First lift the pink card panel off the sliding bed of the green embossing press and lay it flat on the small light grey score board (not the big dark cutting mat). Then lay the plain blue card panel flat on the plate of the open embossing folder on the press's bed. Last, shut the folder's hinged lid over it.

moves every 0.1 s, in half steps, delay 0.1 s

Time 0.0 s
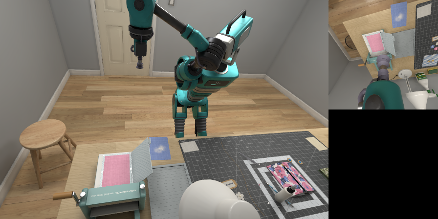C538 R490558377499600500598501518040e552546394

hold
R500494500
R500482502e499482504
R499466504498500500500e500462508
R499452504e497452512
R500444502e493452513
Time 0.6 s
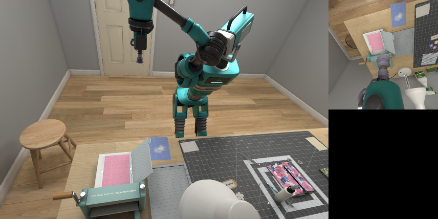C538 R489551378500600499598501518040e551539396

R500450502498500500500e494456511
R500458502e498460508
R500460502e498460508
R500458502e497456512
R500460500e498460510
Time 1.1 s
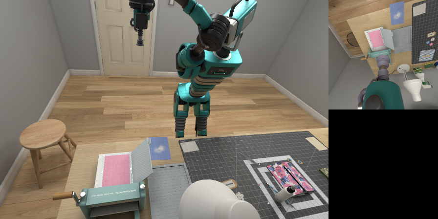C538 R489538379500600498598501518040e550527399

R501466496e500462510
R502478492502500500500e502466509
R502496492504500501500
R501504494
hold
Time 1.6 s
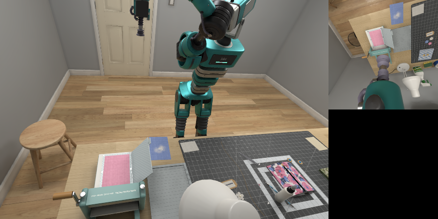C538 R490534377499600500598501518040e550521400

hold
hold
hold
R499502496
R495510485500498502500
